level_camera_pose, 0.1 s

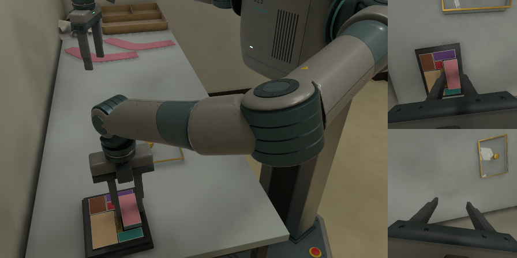R -322 451 1027, 1 100 0, -13 0 -99, 90. L -152 617 548, 0 100 0, 95 0 31, 41. Base. Camera 1465, 0 58 82, 100 0 0
R420613507501600500487500401090 L462654387500600500595500531041 B500500500

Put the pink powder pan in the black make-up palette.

L462655387500600500595500531035
